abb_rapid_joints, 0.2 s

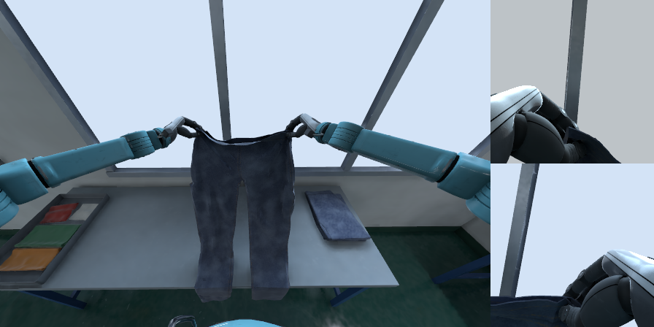R joints 80 45 -87 87 30 -24 91, 650 -165 699, 44 54 -72, 89 -12 44, 0, tips 15 43 122, 21 57 125, 4 55 124. L joints 79 47 -90 83 20 -8 115, 650 169 700, 39 -74 -55, -91 -20 -37, 0, tips 15 -42 122, 20 -55 125, 4 -55 125. Torso joints 746. Base. Head 0 40. Camera 95 0 1014, 77 0 -64, 0 -100 0
T_ROB_R: MoveAbsJ [79.9,45.3,-86.5,87.3,30.0,-24.1,90.8], vmax, fine, tool0;
T_ROB_R: g_MoveTo 0.0;
T_ROB_R: Set_thumb [14.8,42.7,121.9];
T_ROB_R: Set_index [20.5,57.1,125.1];
T_ROB_R: Set_middle [3.5,55.5,124.0];
T_ROB_L: MoveAbsJ [78.8,46.8,-89.7,82.5,20.4,-8.4,114.6], vmax, fine, tool0;
T_ROB_L: g_MoveTo 0.0;
T_ROB_L: Set_thumb [14.9,-42.0,122.4];
T_ROB_L: Set_index [19.9,-55.4,124.8];
T_ROB_L: Set_middle [3.7,-54.8,124.7];
Set_torso [746.5];
Set_base [0.0,0.0,0.0];
Set_head [0.0,40.0];

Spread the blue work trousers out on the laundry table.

T_ROB_R: MoveAbsJ [76.6,40.8,-85.6,78.1,27.6,-18.7,90.2], vmax, fine, tool0;
T_ROB_R: Set_thumb [18.1,63.6,112.0];
T_ROB_R: Set_index [19.6,39.9,117.6];
T_ROB_R: Set_middle [4.7,49.1,120.8];
T_ROB_L: MoveAbsJ [73.8,41.8,-85.6,73.5,17.3,-5.2,113.1], vmax, fine, tool0;
T_ROB_L: Set_thumb [18.1,-64.9,111.4];
T_ROB_L: Set_index [19.7,-38.2,116.9];
T_ROB_L: Set_middle [4.7,-47.5,121.2];
Set_base [-0.1,0.0,0.0];
